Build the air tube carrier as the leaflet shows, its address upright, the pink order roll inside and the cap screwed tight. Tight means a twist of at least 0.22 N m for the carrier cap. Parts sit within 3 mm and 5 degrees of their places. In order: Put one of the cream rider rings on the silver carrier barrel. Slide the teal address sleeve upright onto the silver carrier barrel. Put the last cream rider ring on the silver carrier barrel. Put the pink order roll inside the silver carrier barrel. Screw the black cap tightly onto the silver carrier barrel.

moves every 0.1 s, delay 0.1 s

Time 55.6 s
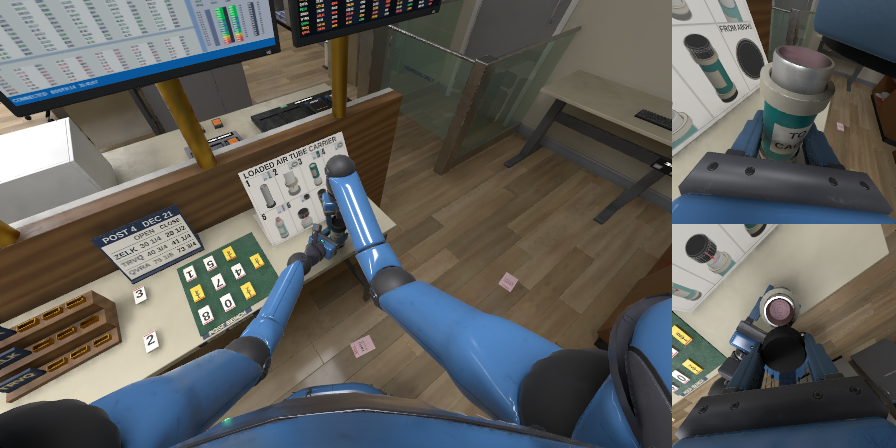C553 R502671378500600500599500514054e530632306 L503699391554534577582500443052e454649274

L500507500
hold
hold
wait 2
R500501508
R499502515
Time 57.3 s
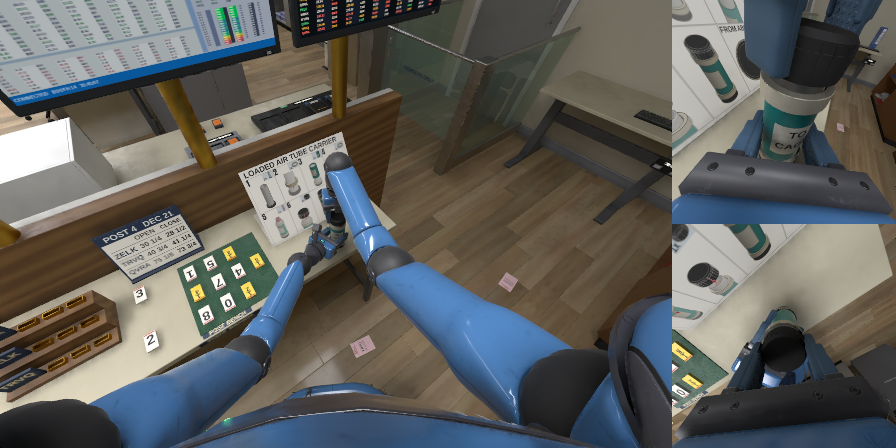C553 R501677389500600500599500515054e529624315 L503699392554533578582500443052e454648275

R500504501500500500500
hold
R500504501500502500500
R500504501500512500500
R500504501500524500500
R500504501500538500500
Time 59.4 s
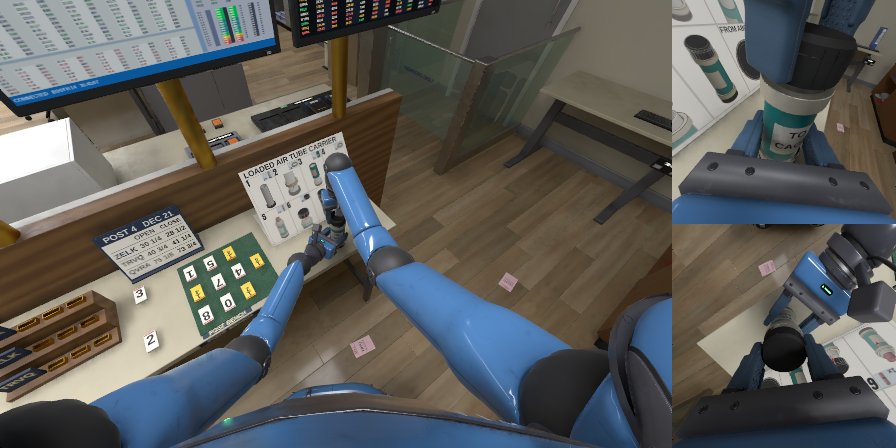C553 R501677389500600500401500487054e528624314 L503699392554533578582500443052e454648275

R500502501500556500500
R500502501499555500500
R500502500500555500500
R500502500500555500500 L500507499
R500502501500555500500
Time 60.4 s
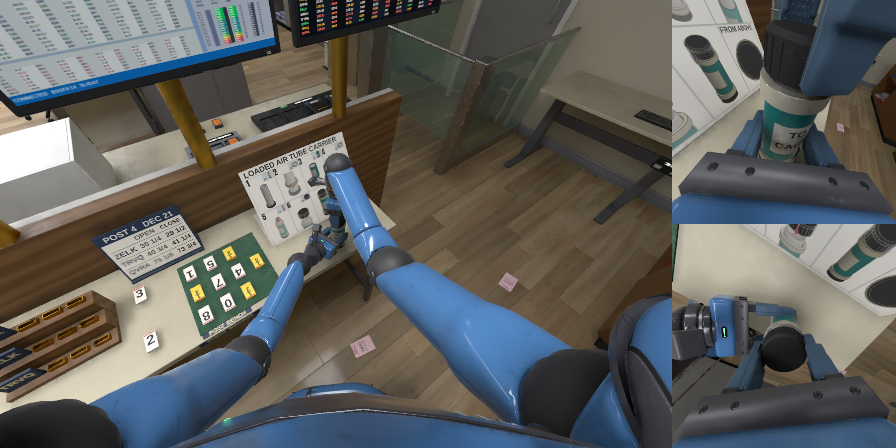C553 R501677389500600500538500593054e528624314 L503699392554533578582500443052e454648275

R500502501500544500500
R500502501500531500514
R500501501500517500500
hold
hold
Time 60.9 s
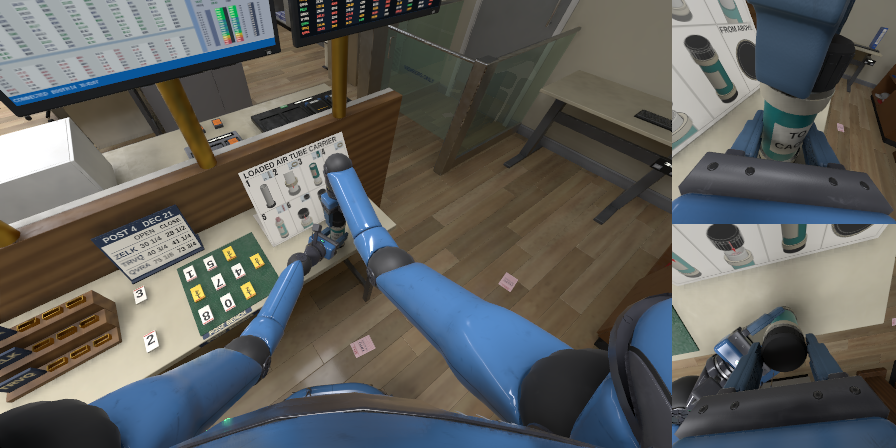C553 R501678389500600500584500555067e529624314 L503699392554533578582500443052e454648275

R500501502500498500500
R500501502500488500500
R500501501500476500500
R500501501500462500500
R500501501499451500500
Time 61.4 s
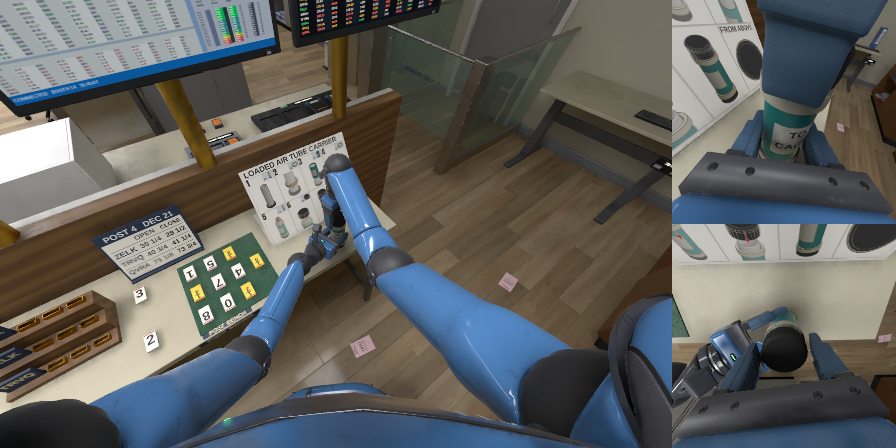C553 R501678388500600500567500574068e529624314 L503699392554533578582500443052e454648275

R500500502499446500500
R500500502500445500500
R500501501500445500500
R500501501500445500500
R501501501500445500500
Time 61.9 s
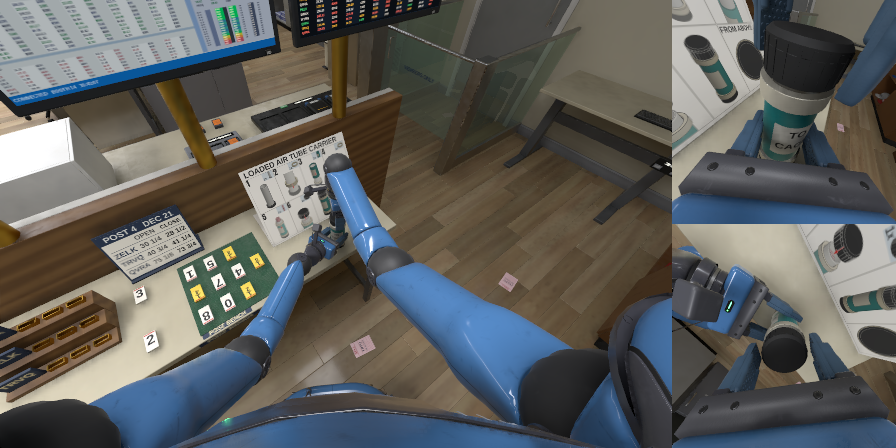C553 R501678389500600500472500596068e528624314 L503699392554533578582500443052e454648275

R501501501499445500500
R500501501499445500500
R500501502500446500500
R500501502500446500500
R500501501500445500500
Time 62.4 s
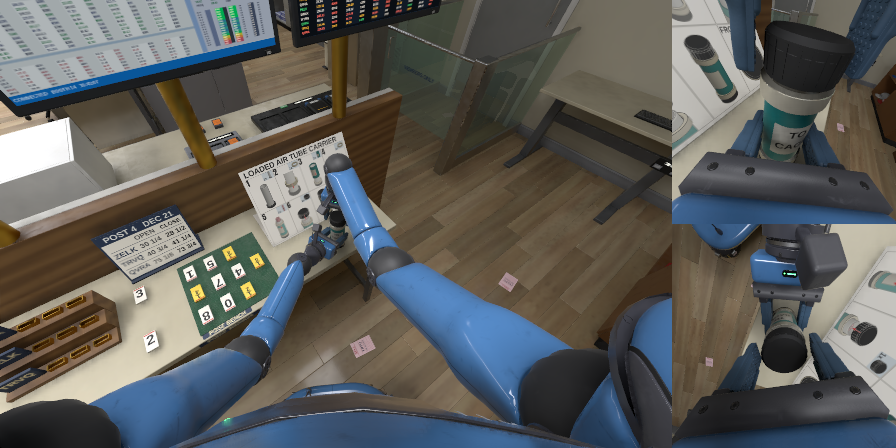C553 R501678389500600500403500524068e529624314 L503699392554533578582500443052e454648275

R500501501500445500500
R500501501499445500500
R500500502499445500500
R500501501500446500500
R500501501500446500500
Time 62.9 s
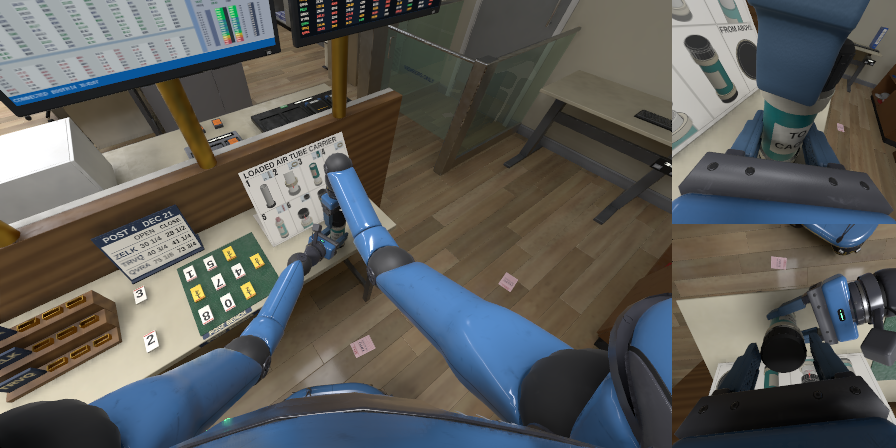C553 R501678389500600499430500428068e529624314 L503699392554533578582500443052e454648275

R500501501500445500500
R500501502500445500500
R500501501500445500500
R500500501500445500500
R500501501500445500500
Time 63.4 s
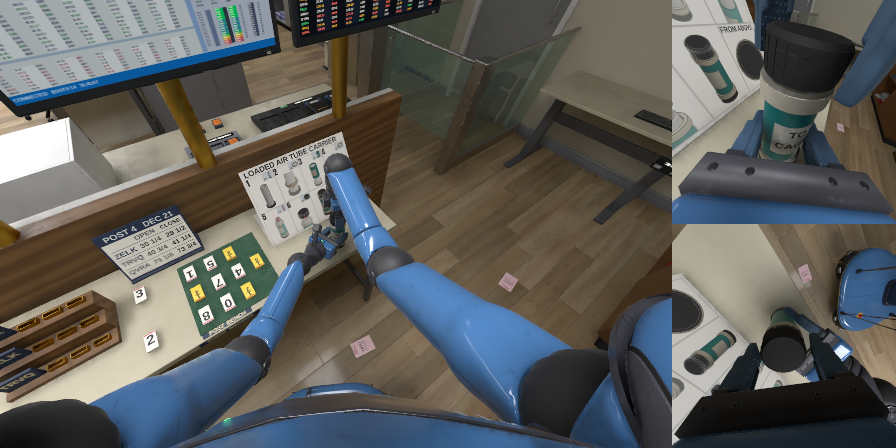C553 R501678389500600500527500404068e529624314 L503699392554533578582500443052e454648275

R501501502500446500500
R501501502500445500500
R500501501500445500500
R500501501500447500500
R500501501500457500500
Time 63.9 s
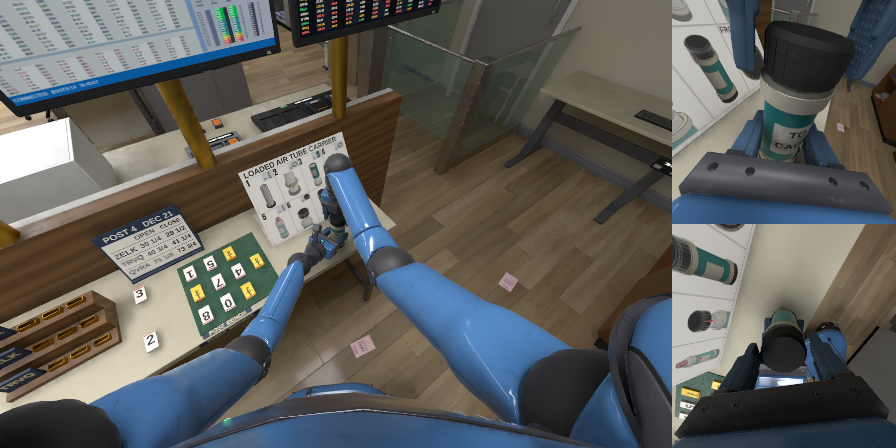C553 R501678389500600500597500474068e529624314 L503699392554533578582500443052e454648275

R500501501500469500476
R500501501500483500500
hold
hold
hold
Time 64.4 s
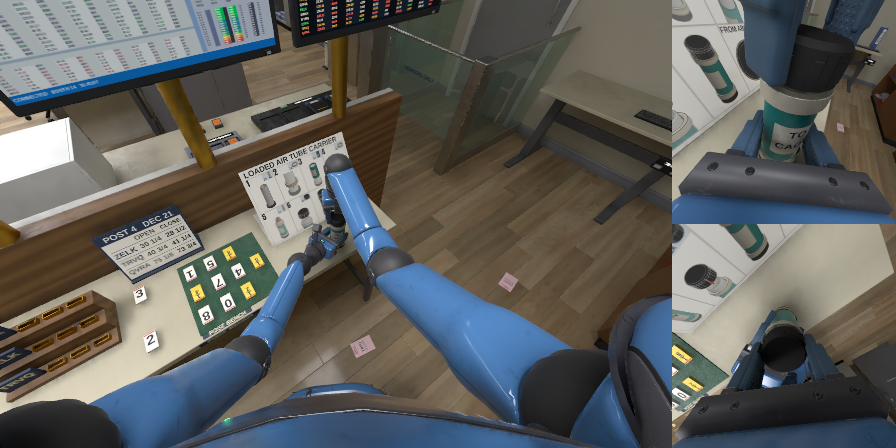C553 R501678389500600500599500513055e529625314 L503699392554533578582500443052e454648275

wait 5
R499502503
hold
L500507499
hold
hold
R499502503500511500500
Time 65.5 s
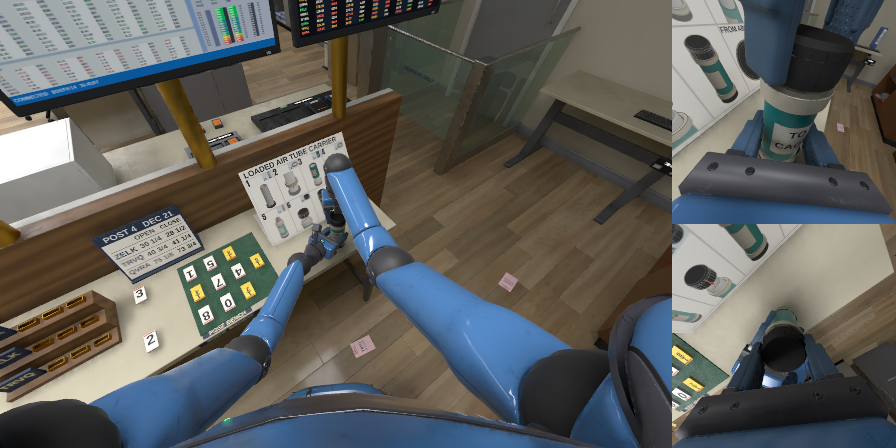C553 R501678389500600500599500512054e528624315 L503699392554533578582500443052e454648275

R499502503500525500500
R499502503500539500500
R500502503500550500500
R500502503500555500500
R500502503500555500500
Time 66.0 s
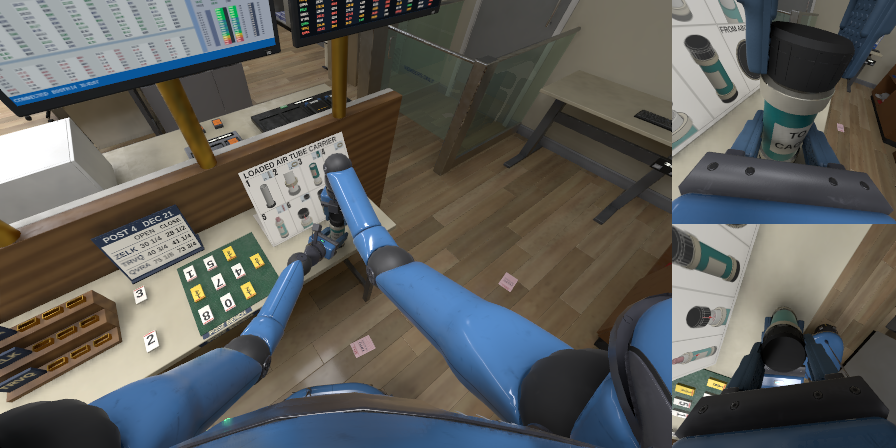C553 R501678389500600500591500459054e528624315 L503699392554533578582500443052e454648275

R500502503500555500500
R500502502500556500500
R500502502500556500500
R500502502500555500500
R500502502500554500500
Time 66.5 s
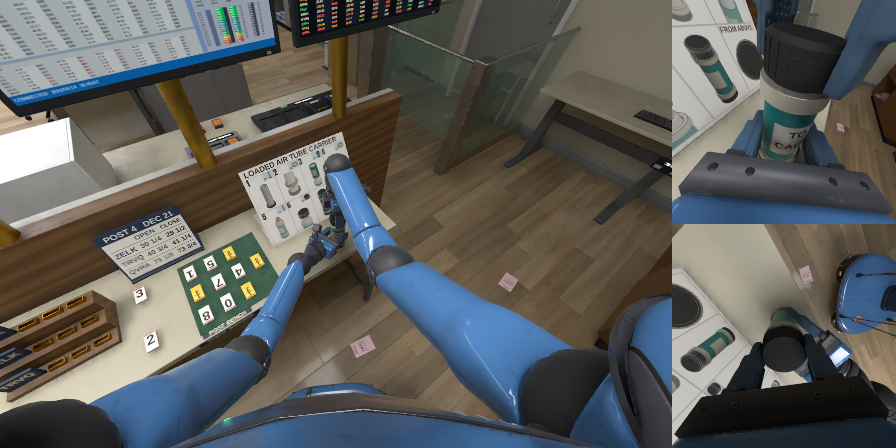C553 R501678389500600500510500401054e528624315 L503699392554533578582500443052e454648275

R500502502500555500500
R500502502500555500500
R500502502500555500500
R500502502500555500500
R500502501500555500500
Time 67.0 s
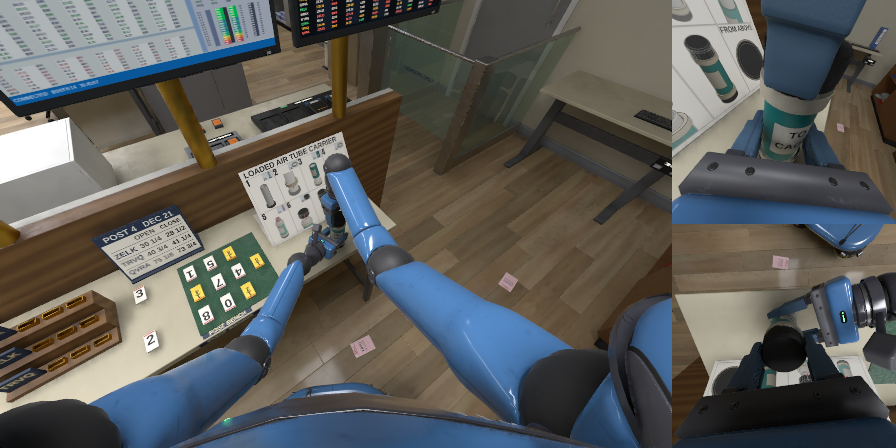C553 R501678389500600500420500441054e528624315 L503699392554533578582500443052e454648275

R500502501500555500500
R500502501500554500500
R500502501500555500500
R499502501500555500500
R499502501500555500500
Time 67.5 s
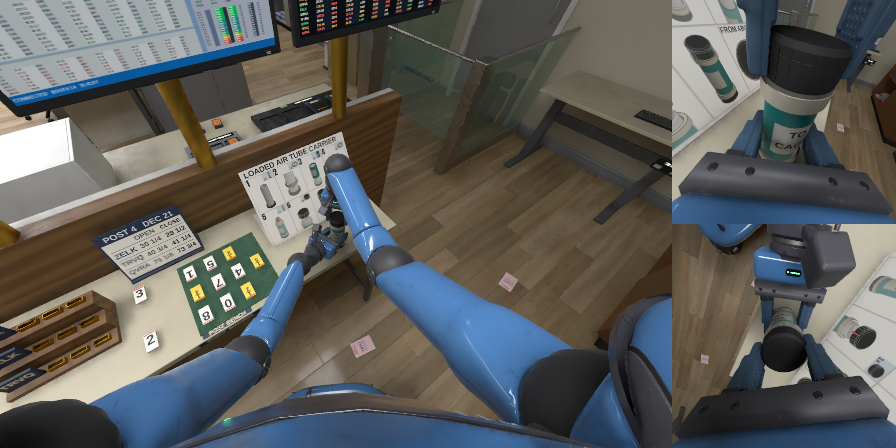C553 R501678389500600500408500539054e528624315 L503699392554533578582500443052e454648275

R499501501500554500500
R499501502500555500500
R499501502500555500500
R499501502500555500500
R499501502500555500500
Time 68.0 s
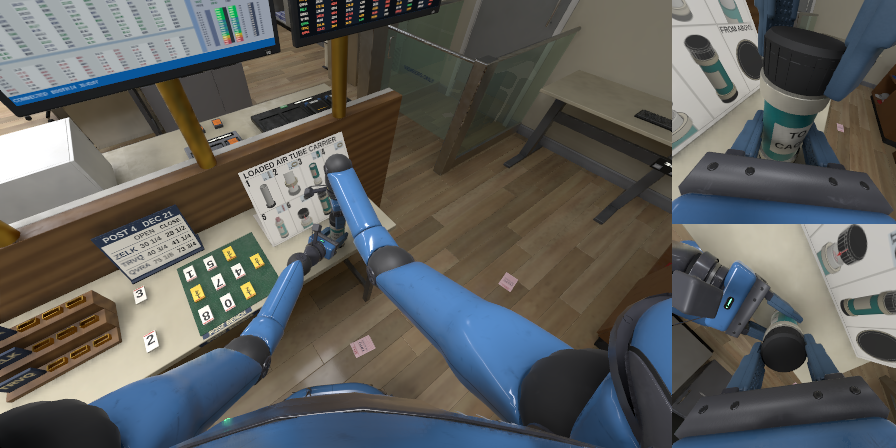C553 R501678389500600500487500599054e528624315 L503699392554533578582500443052e454648275

R499501502500554500500
R499501502500553500500
R499501502500544500500
R499501502500531500514
R499501502500516500500
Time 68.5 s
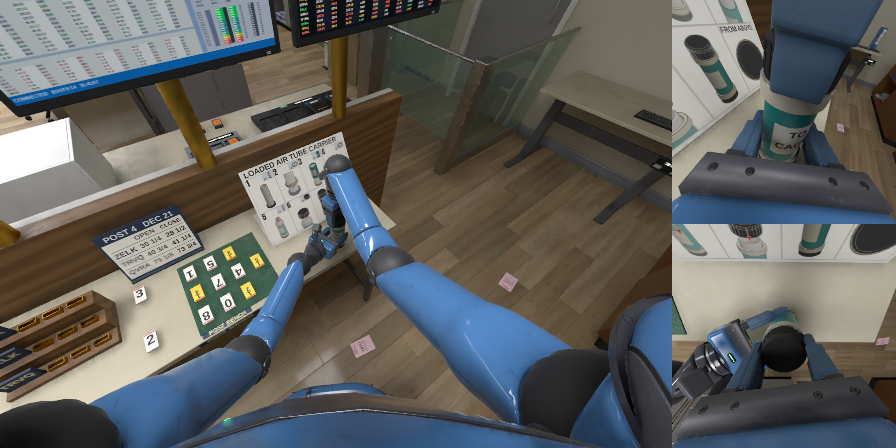C553 R501679389500600500575500567054e528624314 L503699392554533578582500443052e454648275

R499501503500505500500
hold
R499501502500500500500
hold
R500501501500498500500
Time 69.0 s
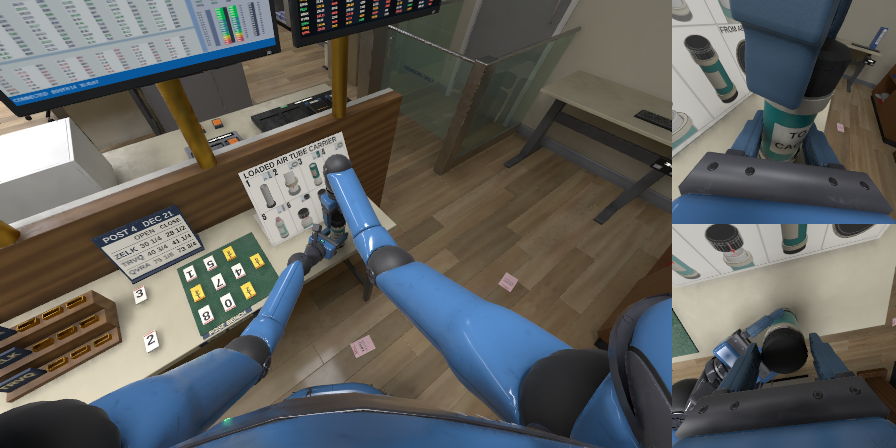C553 R501679389500600500584500555068e528624314 L503699392554533578582500443052e454648275

R501500501500488500500
R501500501500476500500
R500501502499463500500
R500501502499453500500
R500501502500448500500
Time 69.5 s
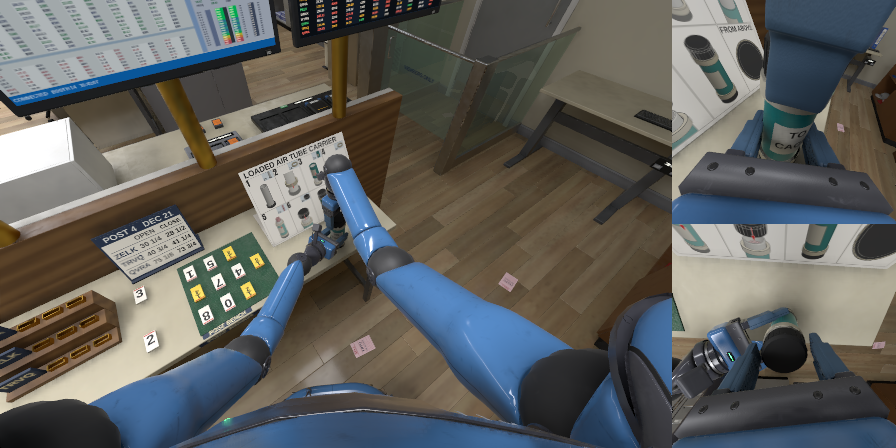C553 R501679389500600500560500580068e528624315 L503699392554533578582500443052e454648275

R500501501500447500500
R500501501500447500500
R500501501500447500500
R500501501500448500500
R500501501499449500500
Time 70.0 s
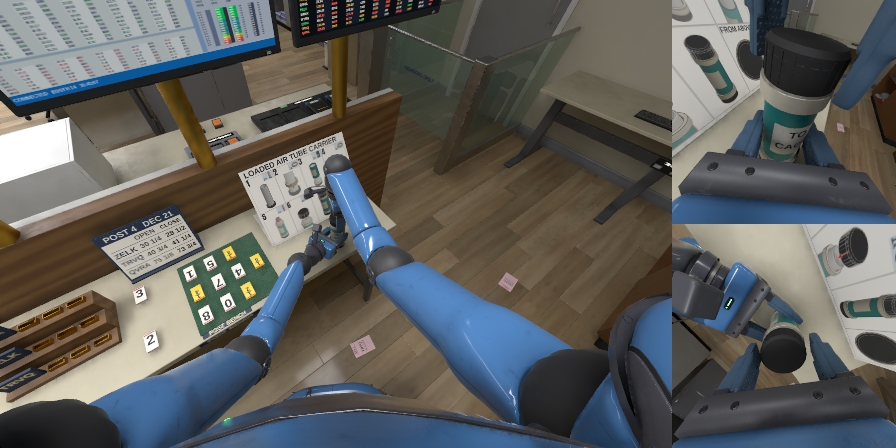C553 R501679389500600500466500594068e528624314 L503699392554533578582500443052e454648275

R500501501499458500500
R500500502500469500476
R501501502500483500500
hold
R500501501
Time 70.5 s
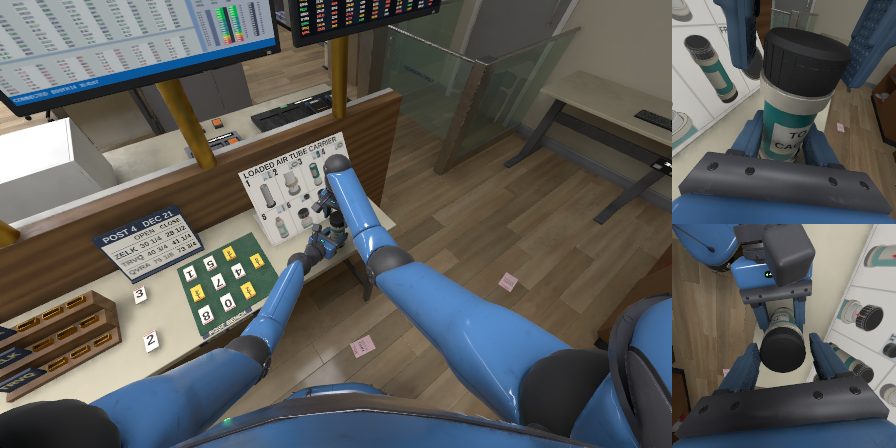C553 R501679389500600500414500551068e528624314 L503699392554533578582500443052e454648275

hold
hold
hold
hold
R499501502500512500500
R499500502500524500500
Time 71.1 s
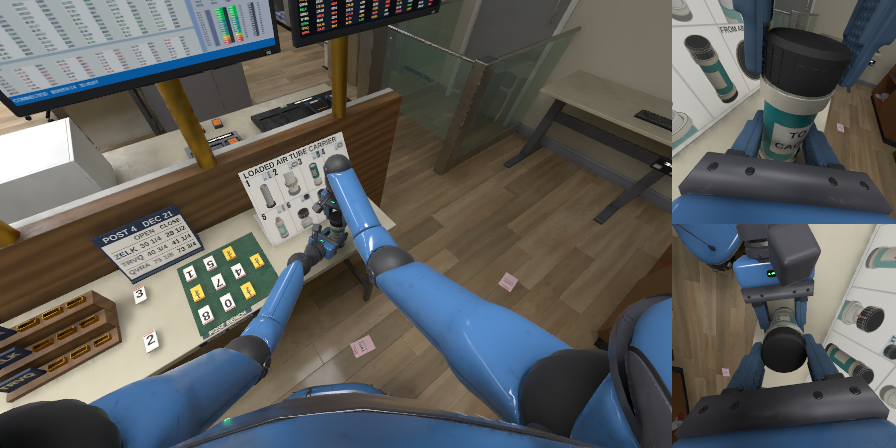C553 R501679389500600500414500551054e528624314 L503699392554533578582500443052e454648275

R499500502500533500500
R499500502500538500500
R499500501500540500500
R499500501500541500500
R499500502500541500500
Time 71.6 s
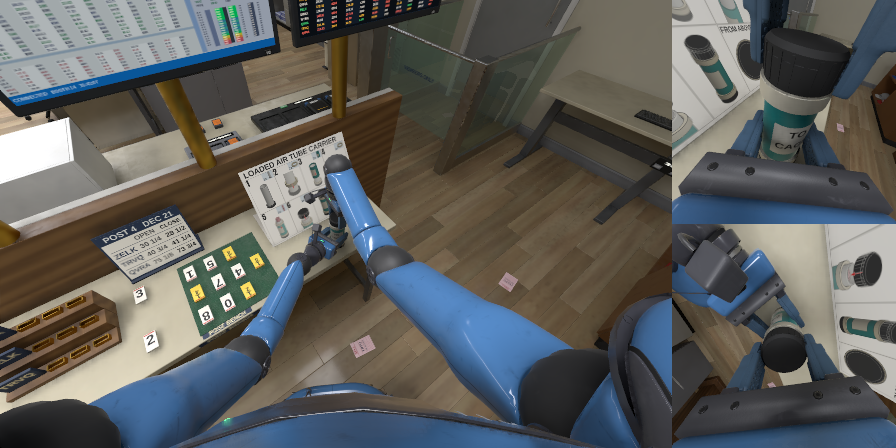C553 R501679389500600500459500591054e528624314 L503699392554533578582500443052e454648275

R499500502500540500500
R499500502500534500500
R499499502500527500500
R499499502500521500500
R499499502500517500500
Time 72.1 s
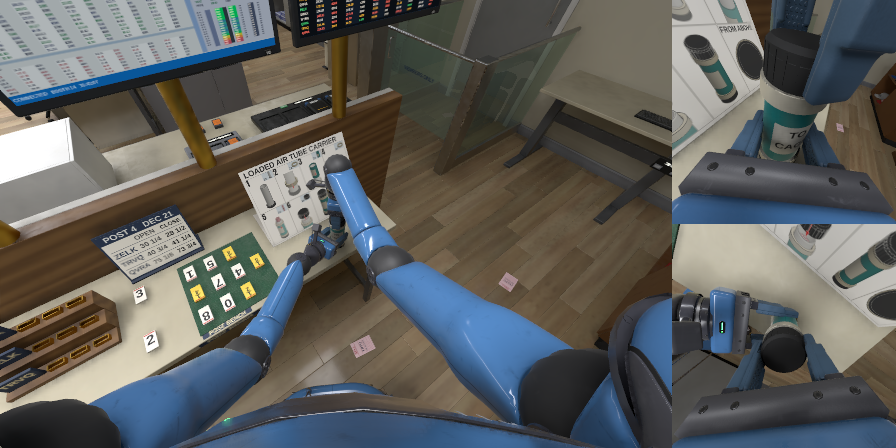C553 R501679389500600500522500598054e528624314 L503699392554533577582500443052e454648275

R499499502500511500500
hold
hold
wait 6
R500501501500500500500 L500501501500500500500
hold
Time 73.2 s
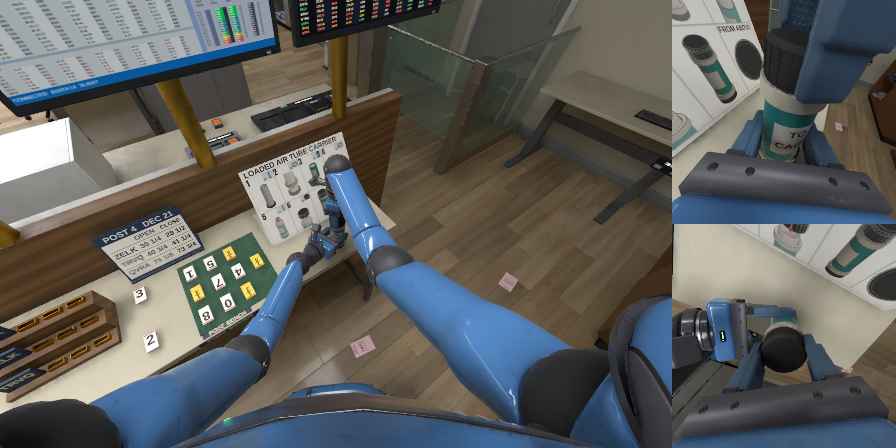C553 R501679389500600499534501594054e528624314 L503699391555533577581499442052e453648275

hold
hold
R500500501 L500500501
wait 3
R500500500500500500525 L500500500500500500530
hold
hold
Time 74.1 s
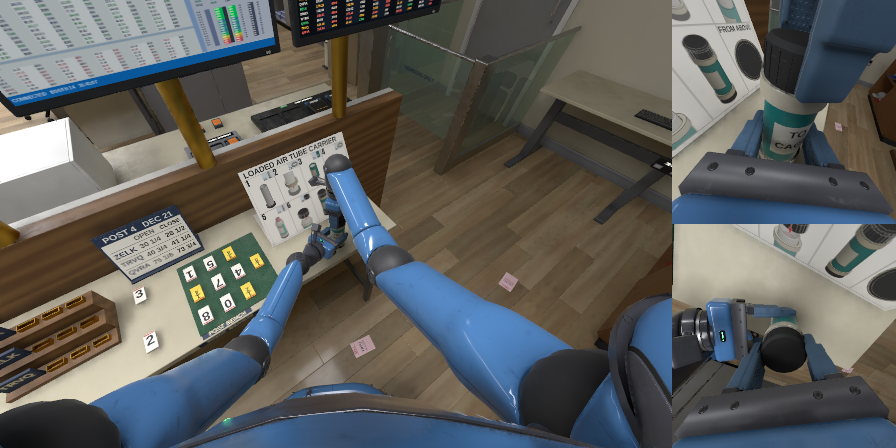C553 R501679388500600499534501594054e528624314 L503699391555533577581499442052e453648275

hold
hold
hold
R500499500 L499500499
R500493500501502500500 L497501494500499501500
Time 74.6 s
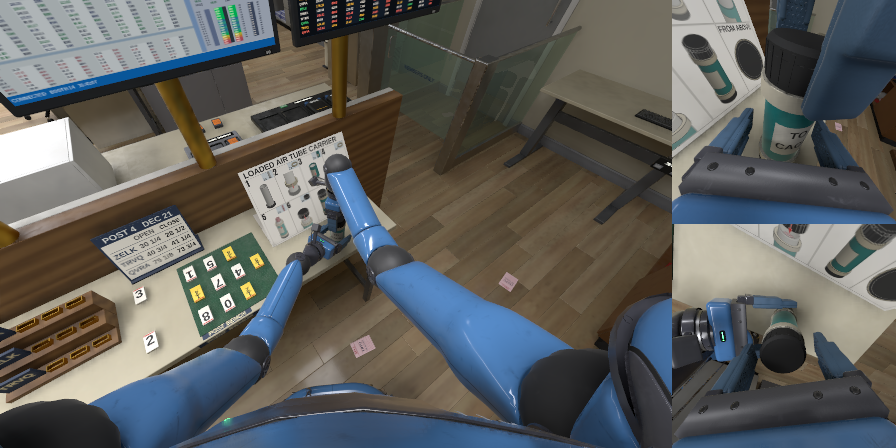C553 R501679388500600499534501594079e528624314 L503699391555533577581499442082e453648274

R500484500501503500500 L493501488500498501500
R500473496503502501500 L487495479499499501500
R502467492505500502500 L483489474499500501500
R505472485510500503500 L483486474497500503500
R507478480515500505500 L484486476494500505500
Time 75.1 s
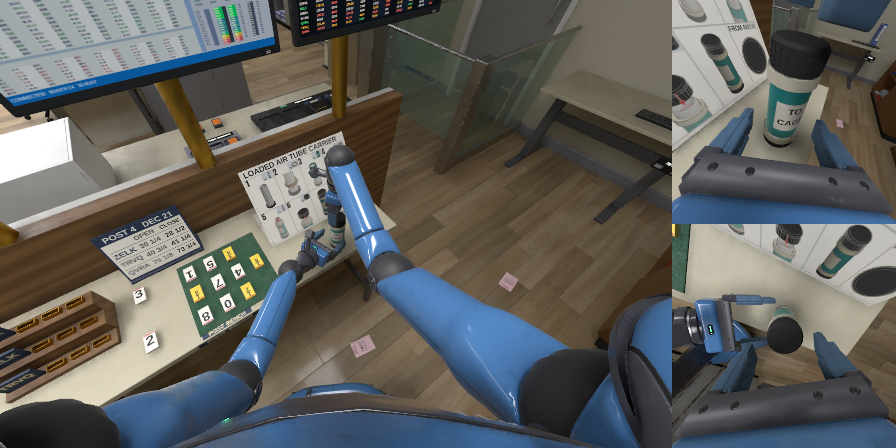C553 R502667386498600506537495593079e529627311 L497696381553536577582500443082e450652263

R508482476517500506500 L485486477491500506500
R509483473519500507500 L485484475486500509500
R510484472520500507500 L483482475484500512500
R508487477516500505500 L486486482487499510500
R504491486510500503500 L491492489491499506500
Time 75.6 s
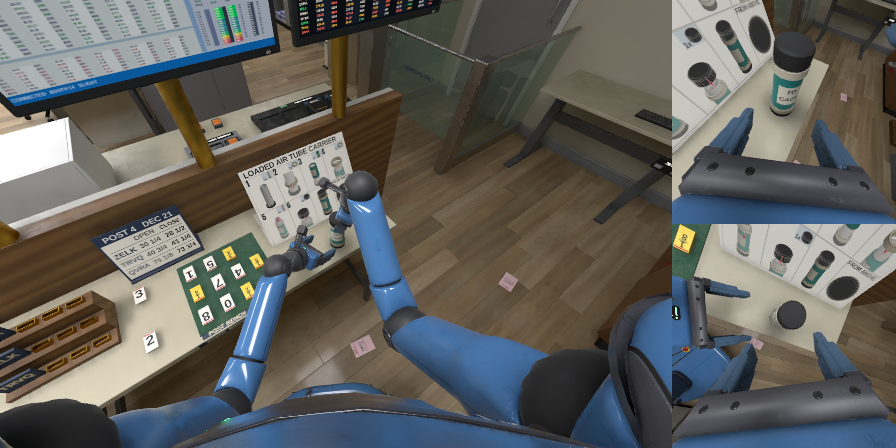C553 R506657373487591539539469586079e537645289 L487688369545560567582501443082e447655251

R501497494505500501500 L496497495495500503500
R500500500
R500501501
hold
hold
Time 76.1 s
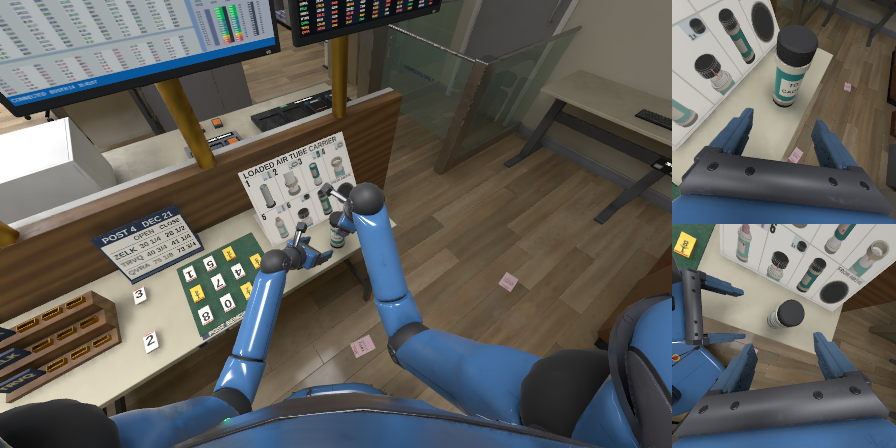C553 R507656370485588545540464584079e540648282 L486687366542565563583501444082e447655251

L501499499
R500499498
R500498498
hold
hold
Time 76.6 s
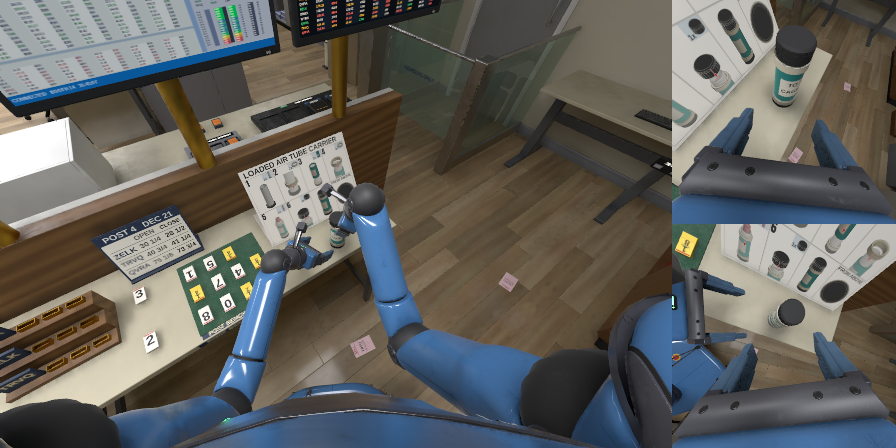C553 R507655370485588545540464584079e540649282 L486686367542565563583501444082e447655251

hold
hold
hold
hold
hold
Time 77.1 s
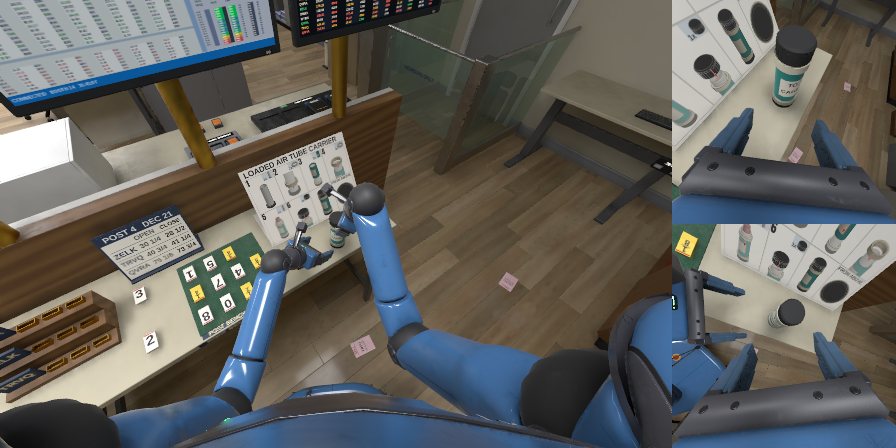C553 R507655370485588545540464584079e540649282 L486686367542565563583501444082e447655251

hold
hold
hold
hold
hold
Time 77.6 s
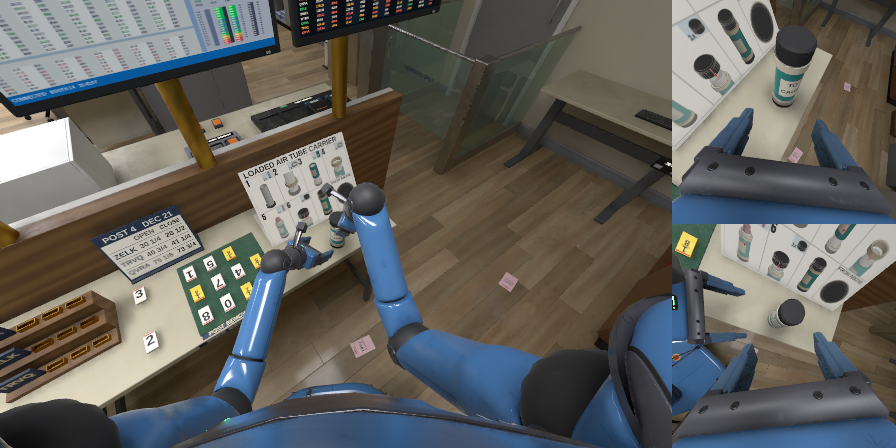C553 R507655370485588545540464584079e540649282 L486686366542565563583501444082e447655251

done
